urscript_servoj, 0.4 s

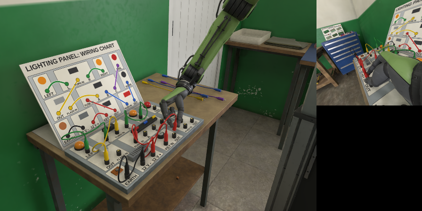R joints -43 40 63 44 93, 182 -410 892, 42 63 -65, 85 -52 5, 0, tips 13 36 124, 17 58 126, 6 45 63, -10 43 56. Torso joints 920. Camera 707 59 1332, -61 -64 -47, -73 69 1
servoj([-0.7588, 0.7009, 1.1082, 0.7625, 1.6184])
rq_move(255)
set_thumb([0.013, 0.036, 0.124])
set_index([0.017, 0.058, 0.126])
set_middle([0.006, 0.045, 0.063])
set_ring([-0.010, 0.043, 0.056])
set_torso([0.920])

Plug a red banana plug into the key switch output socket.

servoj([-0.7660, 0.7045, 1.1215, 0.7350, 1.6567])
rq_move(254)
set_thumb([0.016, 0.051, 0.120])
set_index([0.018, 0.044, 0.121])
